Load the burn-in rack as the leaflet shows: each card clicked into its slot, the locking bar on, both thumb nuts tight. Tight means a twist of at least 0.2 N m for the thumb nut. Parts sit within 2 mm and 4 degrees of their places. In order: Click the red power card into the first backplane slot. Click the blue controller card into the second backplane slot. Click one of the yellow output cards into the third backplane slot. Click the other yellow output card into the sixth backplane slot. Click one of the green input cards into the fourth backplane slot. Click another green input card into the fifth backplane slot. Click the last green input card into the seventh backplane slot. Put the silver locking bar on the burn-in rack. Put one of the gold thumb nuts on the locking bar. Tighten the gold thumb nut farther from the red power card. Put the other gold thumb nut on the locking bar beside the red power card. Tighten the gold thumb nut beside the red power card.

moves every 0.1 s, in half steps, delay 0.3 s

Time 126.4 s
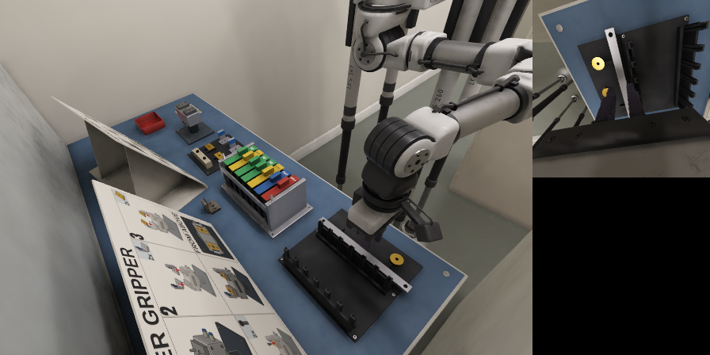C543 R538618321500600501421501439020e616559365

R500500500500498500500
hold
hold
R500502500
R498504500
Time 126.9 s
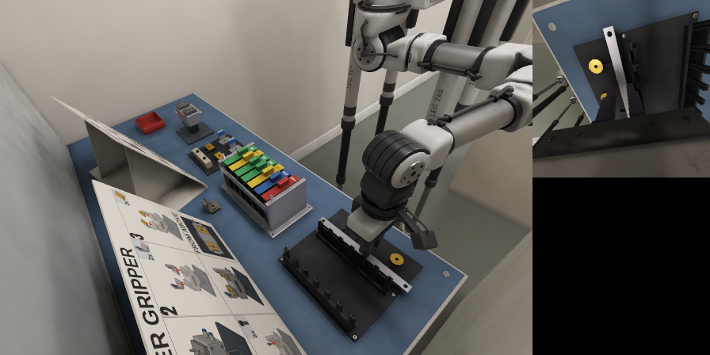C543 R538622321500600500421501439020e616561365

R498508498500500502500
R500512500
R500512500
R500512500
R498512500
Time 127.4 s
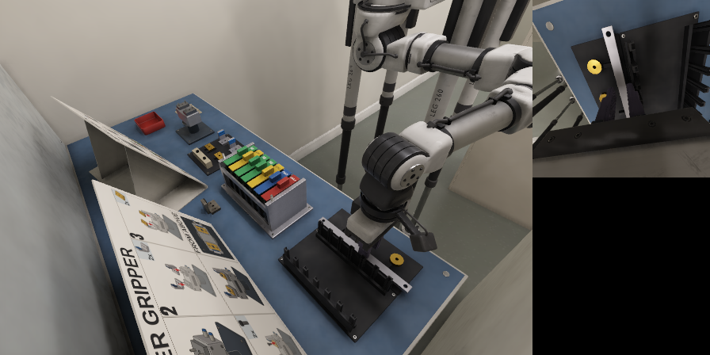C543 R537623321500600500421500438020e616562365

R500512500e498498500
R498512500
R500500500
hold
hold
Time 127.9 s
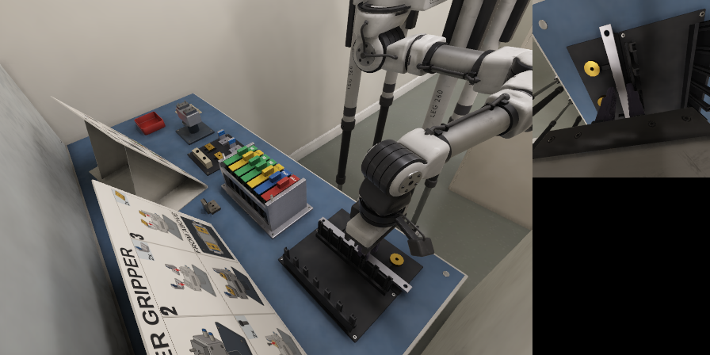C543 R537626321499600500421500438020e616563365

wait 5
R502500500
R502502500
R502506500
R500508500
R500508500
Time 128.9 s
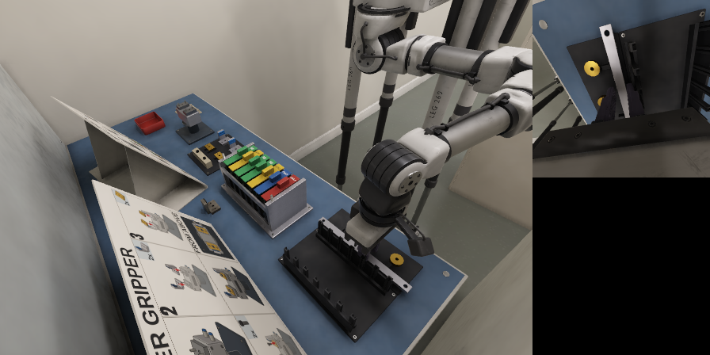C543 R537626321500600500421500438020e616563365

R500508500
R500510500
R500510502
R498510502
hold
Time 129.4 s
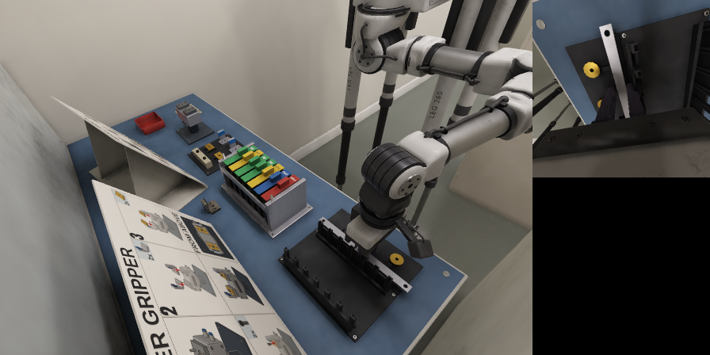C543 R538628321500600500421500438020e616564365

R500502500
hold
hold
R500500500500500500480
hold
hold
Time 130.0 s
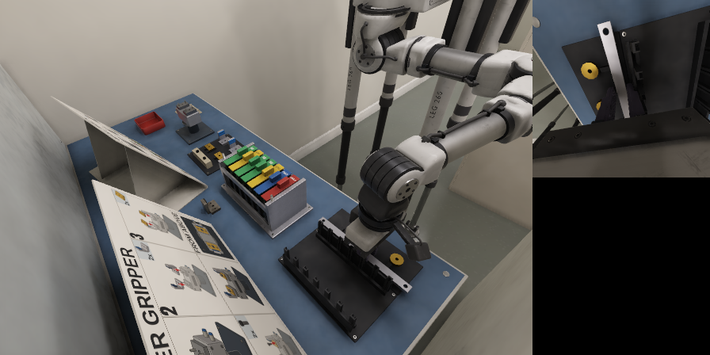C543 R537629321500600500421500438020e616565365

hold
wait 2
R500492500
R500482498
R500462498
R500444500e500468502
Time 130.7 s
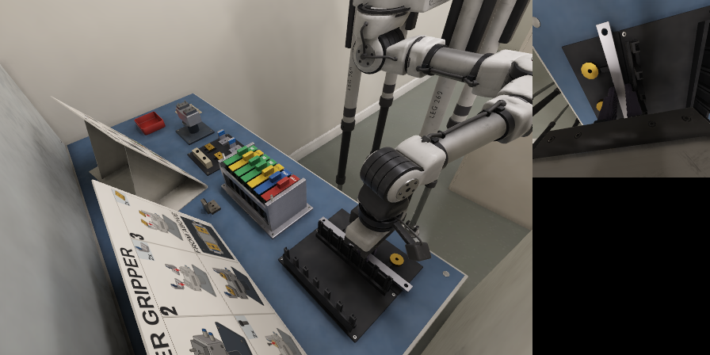C543 R537629321500600500421500438015e616565365

R500430500
R500424500
R500422500e496462504
R496420504
R480428516
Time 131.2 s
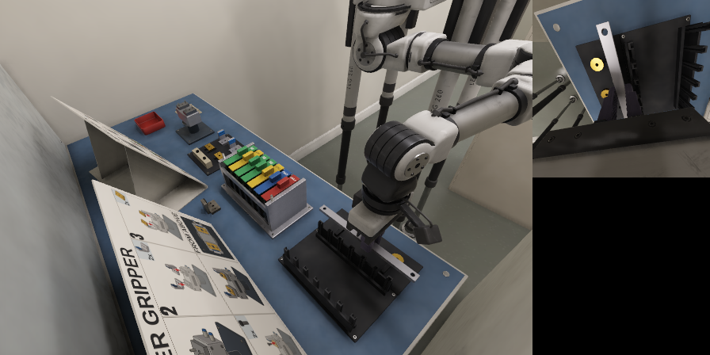C543 R537616321500600500421500438015e616559366

R463440528e476464495
R446464539
R435484543
R431494547e458490481
R432498549
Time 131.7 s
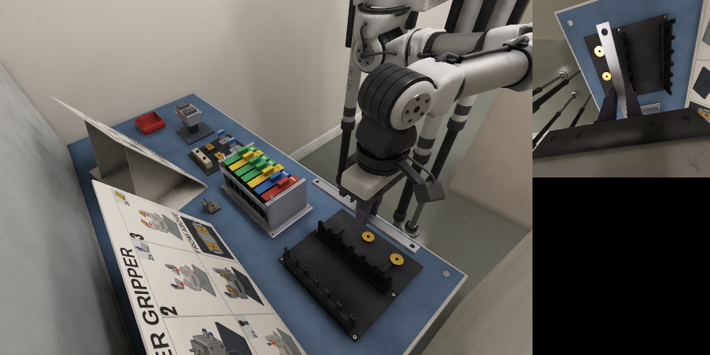C543 R532598325500600500421500438015e613549366

R432498549
R430498549e450490483
R431500547500500500500
R433500545
R433500545e443492488
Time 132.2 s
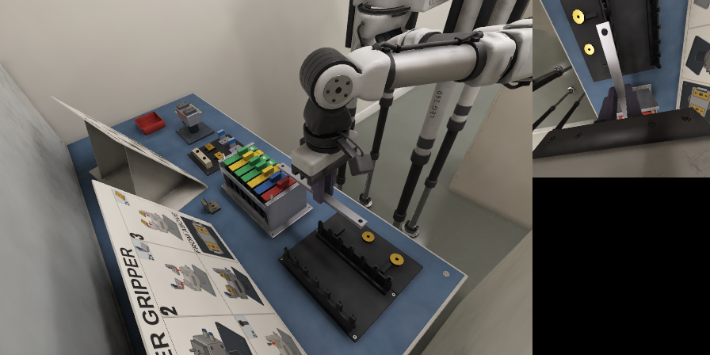C543 R514597337500600500421500438015e603547361

R433500547
R431500547
R431500547e435492491
R433502547
R435500547
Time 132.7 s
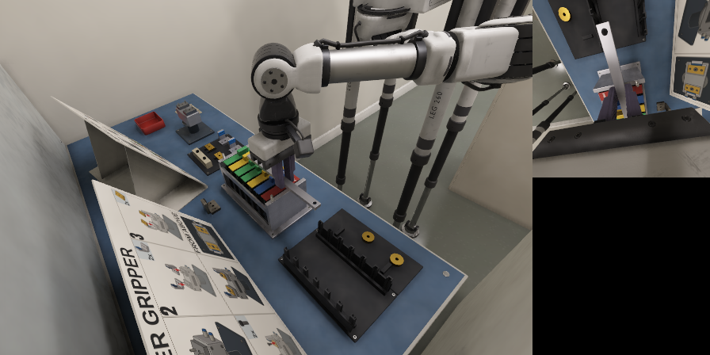C543 R496597349500600500421500438015e588544357

R443506542e442496498
R454512535
R472516521
R487518507
R498512498
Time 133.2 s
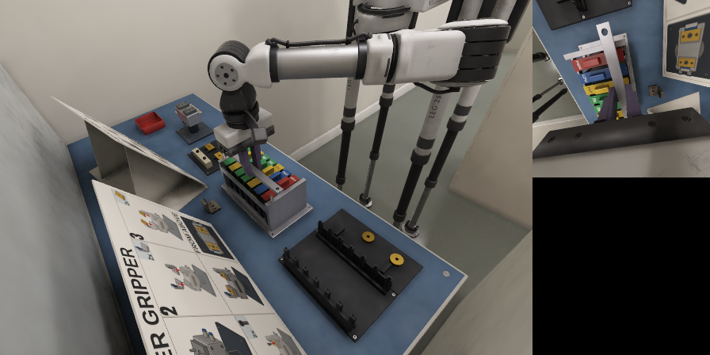C543 R480598361500600500421500438015e571543355

hold
hold
hold
R500502500
R500504500
R500506500
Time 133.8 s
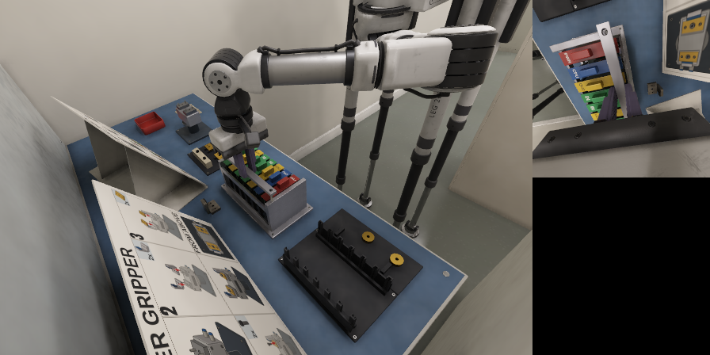C543 R477601362500600500421500438015e567545355

R500506500
R502508500
R502508500
R500506498
R500506500
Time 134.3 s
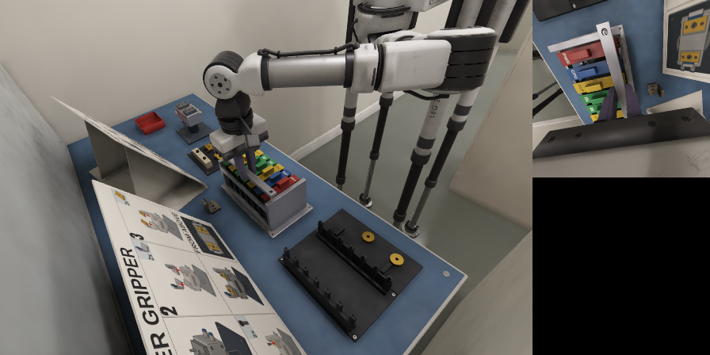C543 R477602362500600500421500438015e567545355

R500506500
R500506500
R500508500
R500512500
R500512500
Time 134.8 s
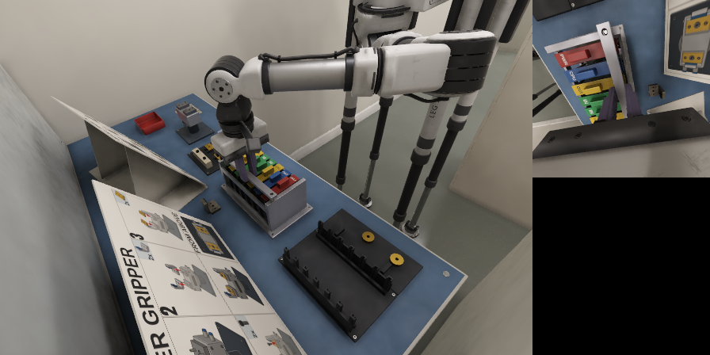C543 R477604362500600500421500438015e567546355

R498510500e498498502
R498506500
R500504500
hold
hold
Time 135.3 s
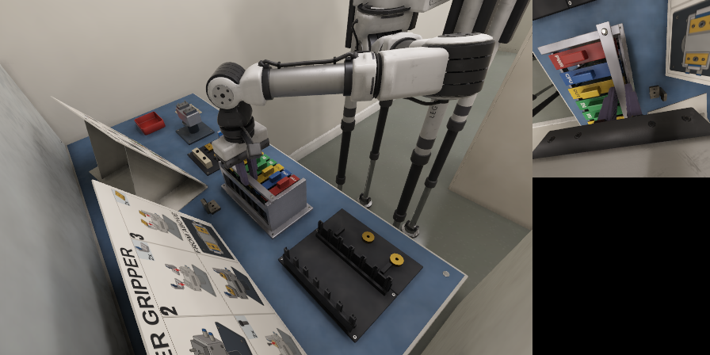C543 R477607362500600500421500438015e567547354

R500500500
hold
hold
hold
R500500500500500500517
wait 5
R500496500
R502486500
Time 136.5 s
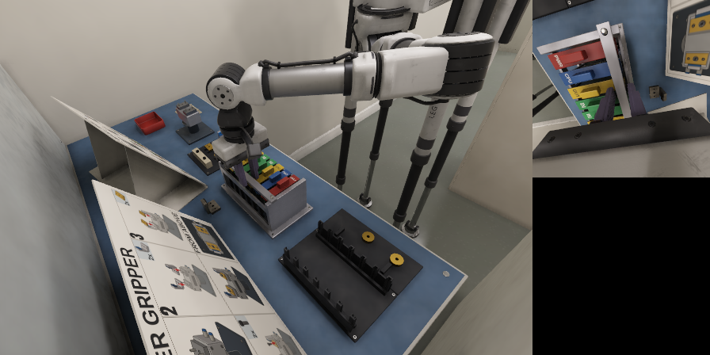C543 R477607362500600500421500438031e567547354

R506472497500496500500
R511452493500486500500
R523448488500476500500e523466510
R542466480500468500500
R557490474500464500500
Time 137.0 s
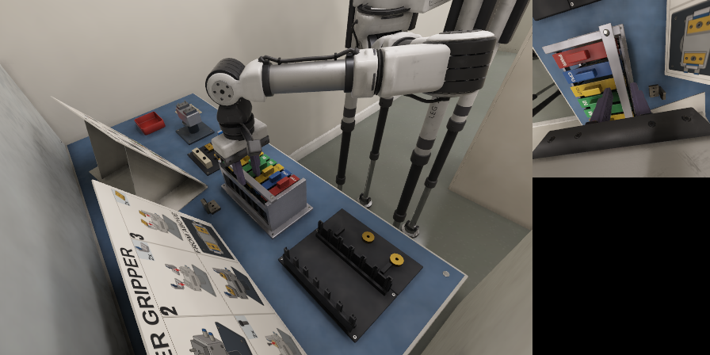C543 R478604362500600500422500438032e568546355

R564500469500462498500
R564500469500462498500e561490510
R563500470500462500500
R563500472500462500500
R563500472500464500500e559492516
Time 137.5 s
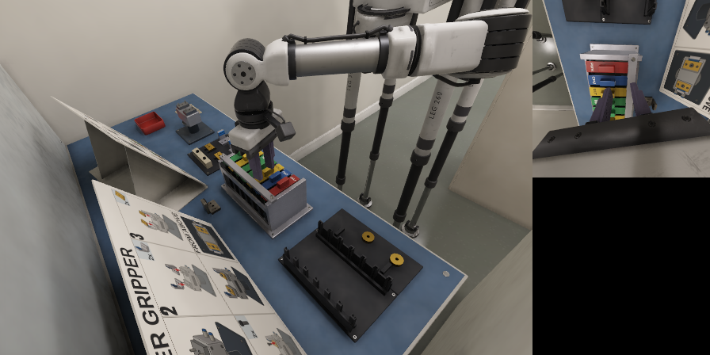C543 R489597356500600500443500418032e579541357

R561502470500464500500
R561508470500462500500
R559512470500462498500e550496519
R559516470500462498500
R559520470500462500500
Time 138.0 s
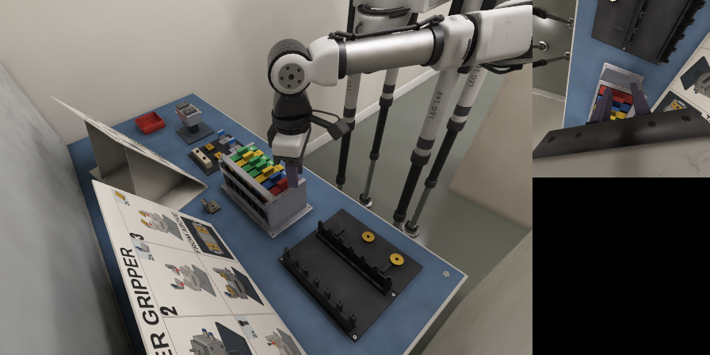C543 R505597349500600500473500404032e595539361

R561524470500462500500e548504521
R561526472500464500500
R561524472500464500500
R561526472500462500500
R559526474500462500500e536502522
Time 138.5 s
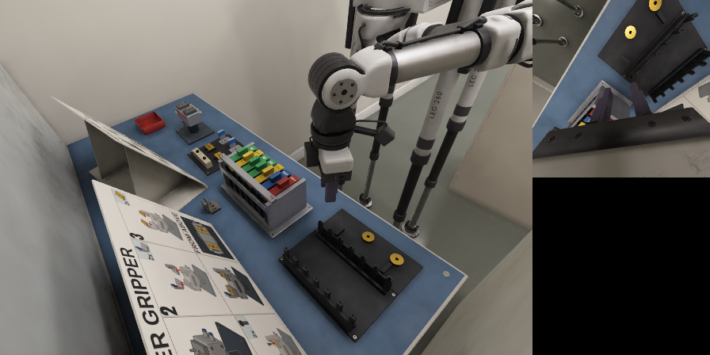C543 R521602341500600500508500400032e608540366

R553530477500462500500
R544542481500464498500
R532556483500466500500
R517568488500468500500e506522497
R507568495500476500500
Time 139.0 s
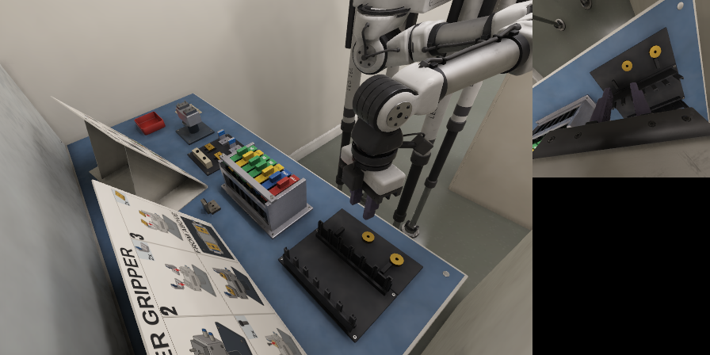C543 R537609335500600500541500409032e619541372

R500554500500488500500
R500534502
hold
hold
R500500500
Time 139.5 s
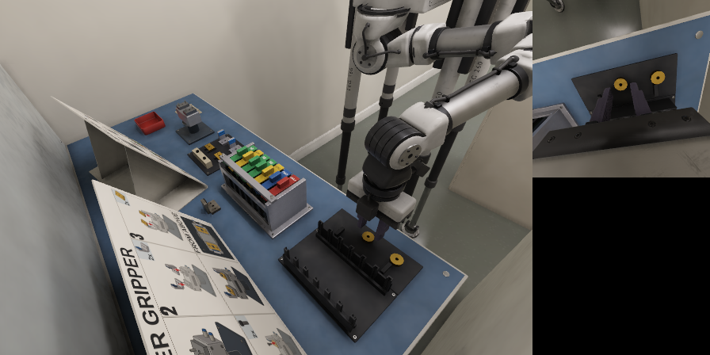C543 R541624332500600500561500421032e621547371

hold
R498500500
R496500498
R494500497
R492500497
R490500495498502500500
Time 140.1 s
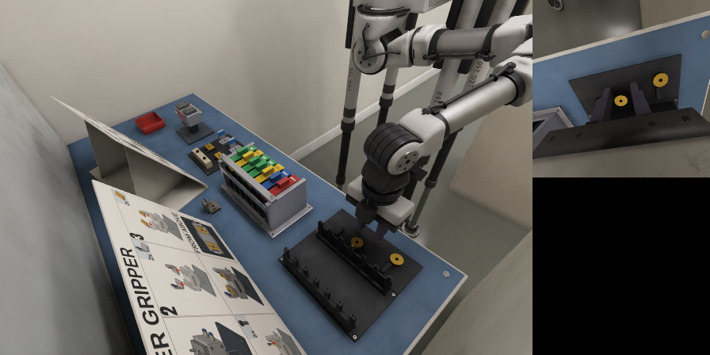C543 R541626332500600500561500421032e621549371

R490500495
R490500497500502500500
R490500497
R488500497500502500500
R488500495
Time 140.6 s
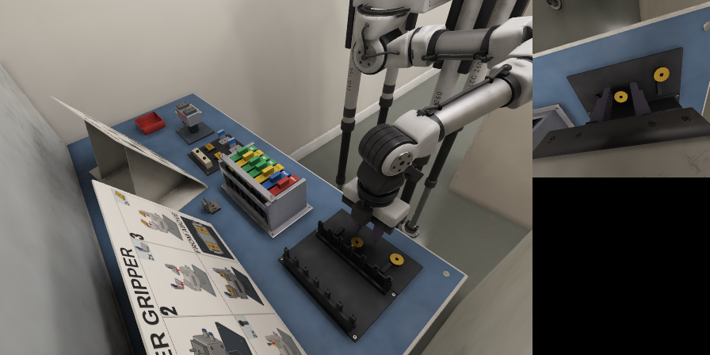C543 R539626331500600499560500420032e619549370

R490500495500502500500
R490500495500502500500
R490502497500504500500e490494495
R490502497
R492504495
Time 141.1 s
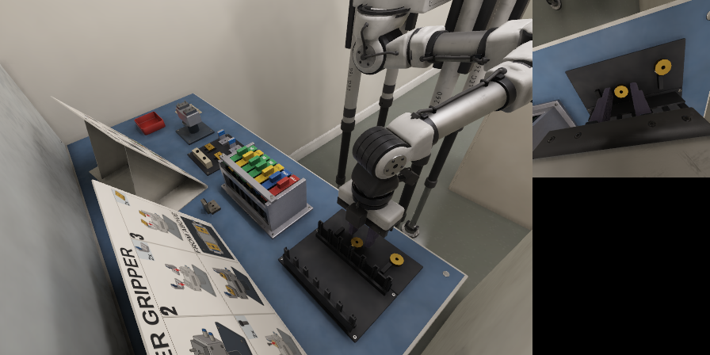C543 R536626330500600500559500419032e617550368

R496508498
R498512500
R500512500
R500510500
R500510500
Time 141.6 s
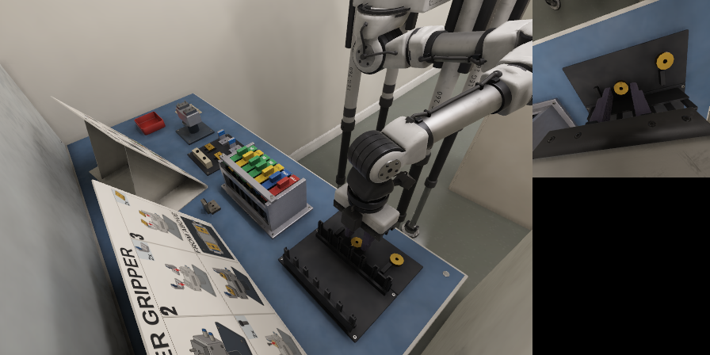C543 R534628329500600500558500418032e614549367

R498510500
R500510500
R500506500
hold
hold
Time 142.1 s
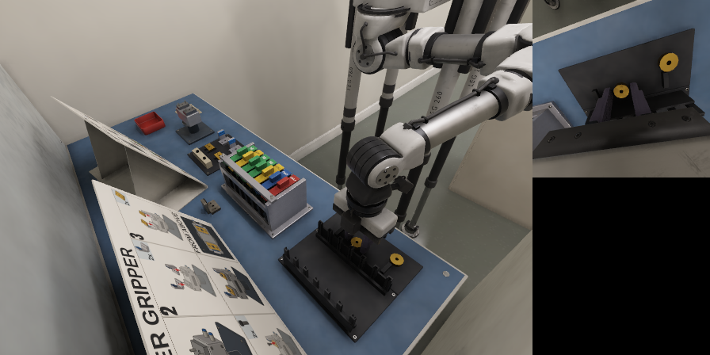C543 R534630329500600500558500418032e614551366

R500500500500500500468
hold
hold
hold
hold
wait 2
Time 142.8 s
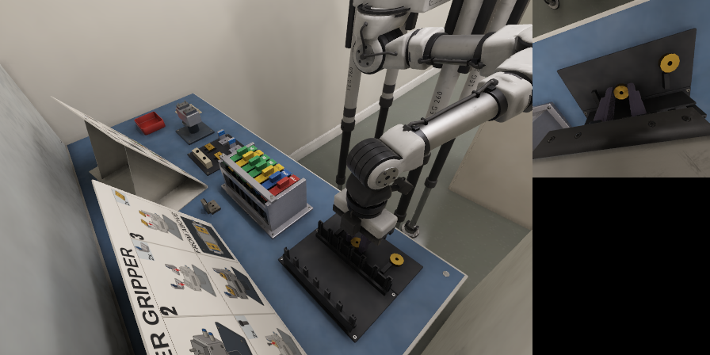C543 R534631329500600500558500419024e614552366

hold
R500494500
R498486500
R498470500
R500458498
R502442498e501468510
R500430500
R491420507
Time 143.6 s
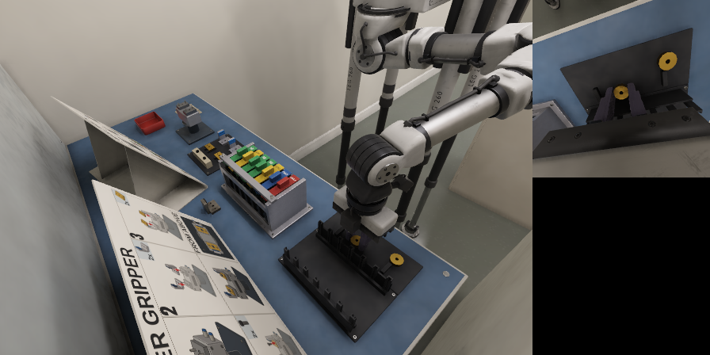C543 R534628329500600500558500418024e614550366

R478418514
R461426524e481482494
R450438533
R441452540500498500500
R437460544e458502479
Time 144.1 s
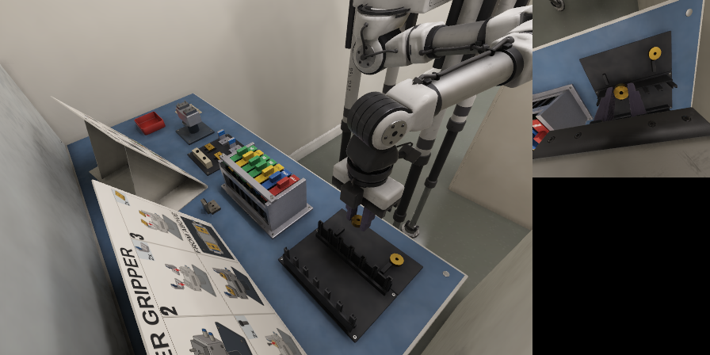C543 R532610331500600500558500418024e614542369

R430468549e453518473
R428474551
R430480553
R432486553500498500500
R432494555e441484486
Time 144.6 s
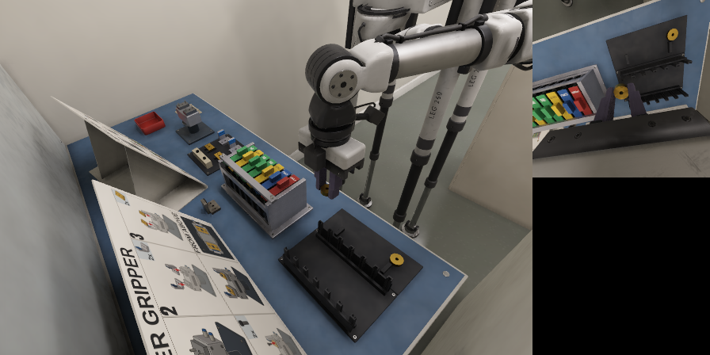C543 R519597340500600499559499419024e604541364

R432498555
R432500557e435506483
R429500559e430524481
R428500557502498502500
R428500555
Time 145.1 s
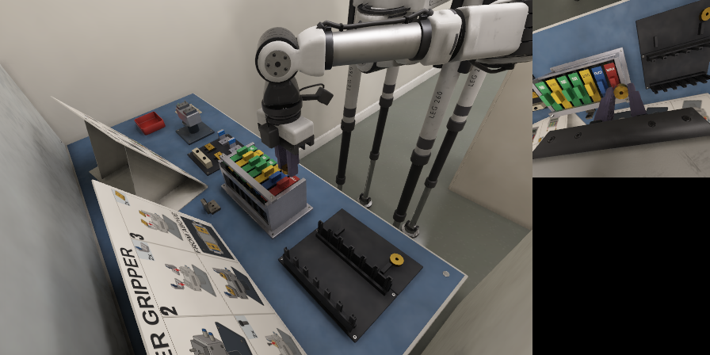C543 R498594355501600499560499420024e588538359

R428498555e423490502
R430496557
R430498555500498500500
R430502553
R434504549e428494513
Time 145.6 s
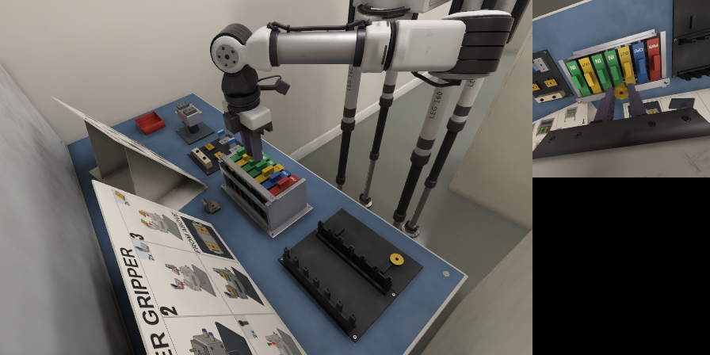C543 R480594369500600500560500420024e569540357

R443506546
R458516536
R473528523
R487526511
R496518502
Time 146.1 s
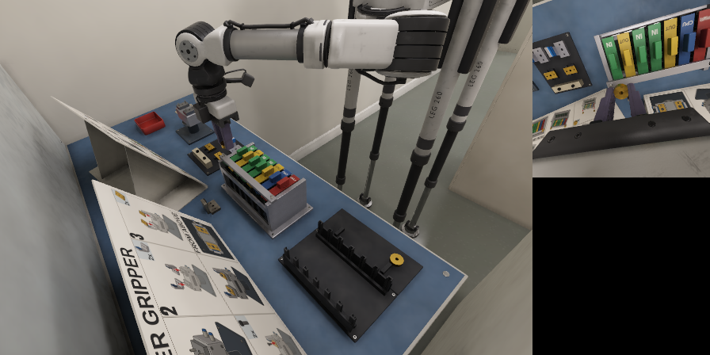C543 R462594383500600500561500421024e549539359

hold
hold
R500500500
hold
hold
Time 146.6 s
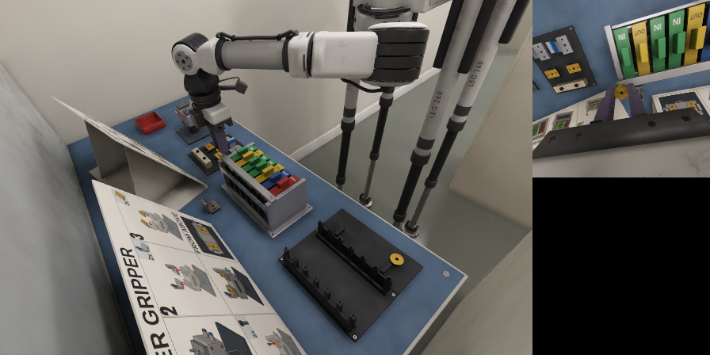C543 R458599386500600500561500421024e545542359

R502502500
R502506498
R500508498
R500508500
R500506502
R500504500
R500502500
R500502500
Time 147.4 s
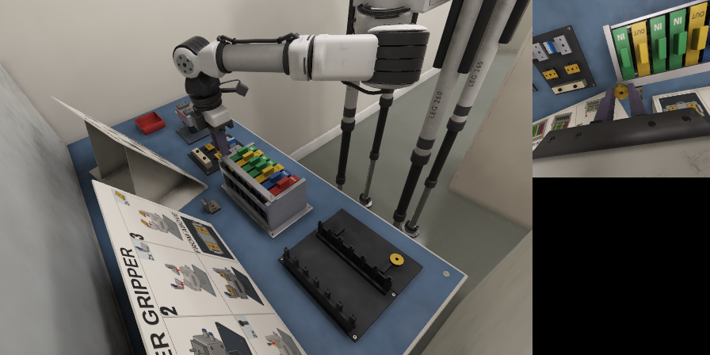C543 R459601386500600500561500421024e545543359

R500504500
R500504500
R500504500
R500504500
R500506500
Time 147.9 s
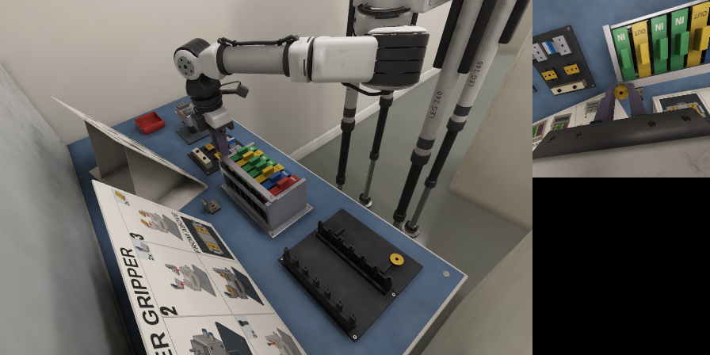C543 R459602386500600500561500421024e545543359

Re500494502
R500504500
R500502500
hold
hold
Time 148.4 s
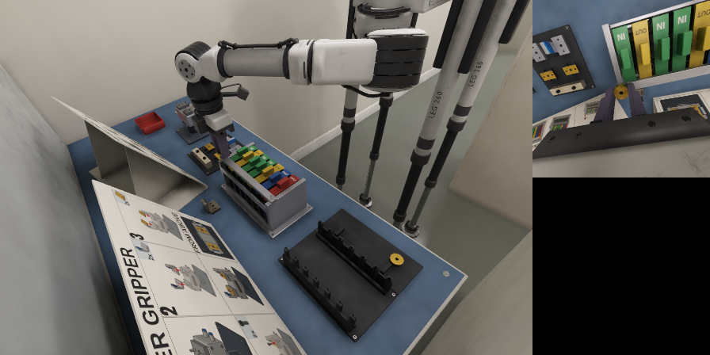C543 R459603386500600500561500421024e545543359

R500502500498500500504
hold
hold
R500502500500500500500
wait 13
R500502500500506500500
R500502500500518500500
R500502500500528500500
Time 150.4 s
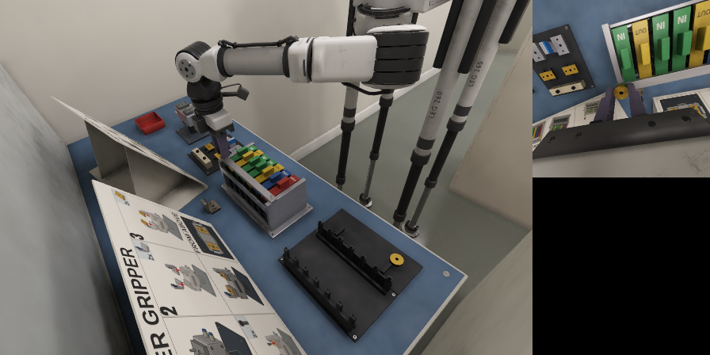C543 R459603386500600499561500421024e545543359

R500502500500532500500
R500502500500534500500
R500502500500534500500
R500502500500532500500
R500502500500532500500
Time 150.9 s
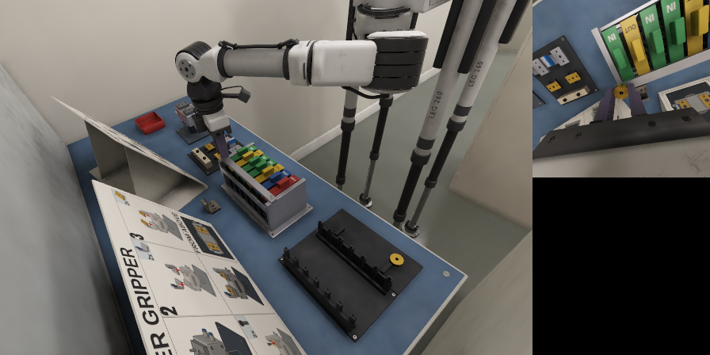C543 R459603386500600499544499410024e545544359

R500502500500532500500
R500502500500532500500
R500502500500532500500
R500502500500532500500
R500502500500532500500
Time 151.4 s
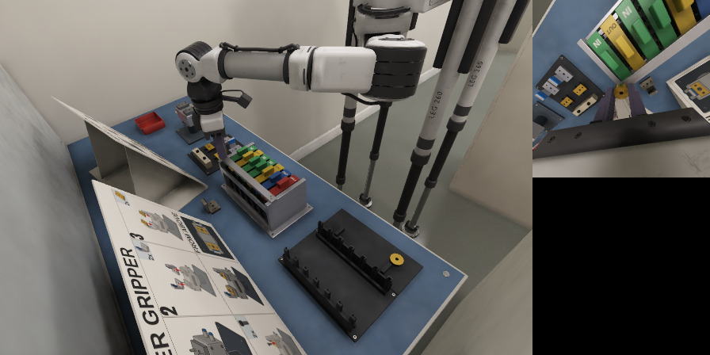C543 R459603386499600499516499401024e545547358

R500502500500532500500
R500502500500534500500
R500502500500534500500
R500502500500532500500
R500502500500532498500
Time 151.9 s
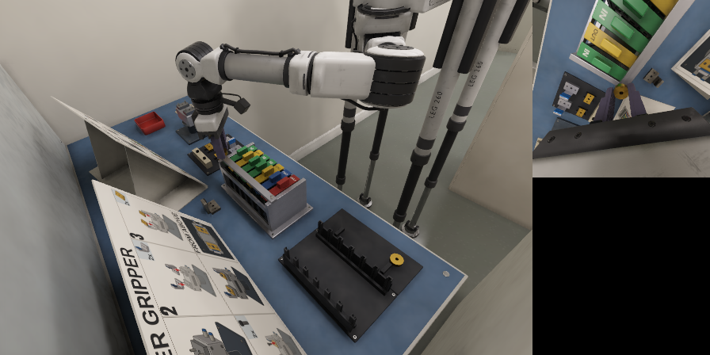C543 R459603386499600500488499401024e545550357

R500502500500526498500
hold
hold
hold
R500502500500518500500
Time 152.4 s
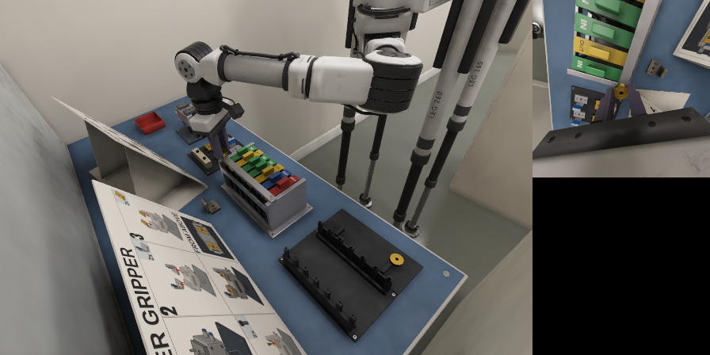C543 R459603386500600500462500407024e544552357

R500502500500548500500
R500502500500570500500
R500502500500580500500
R500502500500582500500
R500502500500582500500
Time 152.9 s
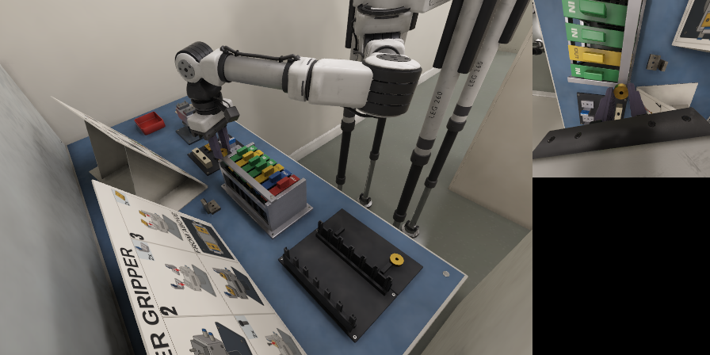C543 R459603386500600500443500418024e544553357

R500502500500580500500
R500502500500580500500
R500502500500582500500
R500502500500582500500
R500502500500580500500
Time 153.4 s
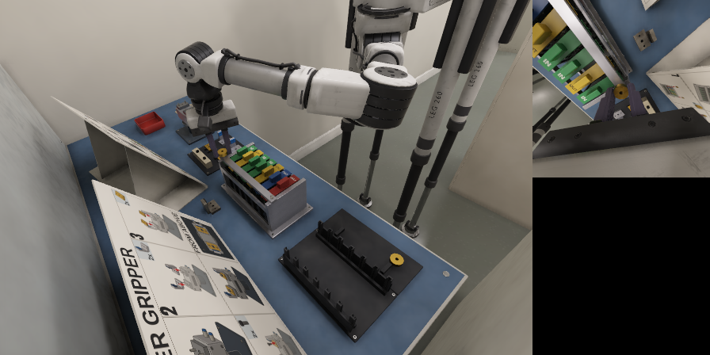C543 R459603385500600500403500476024e543559356

R500502500500580500500
R500502500498582500500
R500502500498582500500
R500502500500580500500
R500502500500580498500
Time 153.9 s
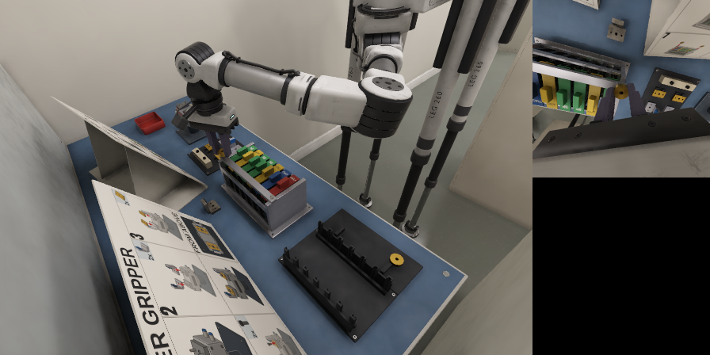C543 R459603385500600500412500547024e542563356

R500502500500582498500
R500502500500582500500
R500502500500564500500
R500502500500532500500
hold
